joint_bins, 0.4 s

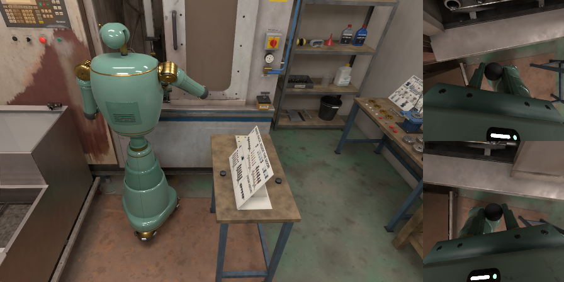R joints 34 44 -59 137 75 -116 90, 330 -149 1052, 32 12 -94, 36 -93 0, 37. L joints 1 12 -20 138 70 -146 65, 327 158 1048, 32 -13 -94, -38 -93 0, 37. Torso joints 496. Base. Camera -1435 -445 1991, 79 -4 -61, -2 -100 3

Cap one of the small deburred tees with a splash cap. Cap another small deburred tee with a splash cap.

155 87 115 104 148 93 171 2 128 128 128 128 128 128 128 1 128 128 128 128
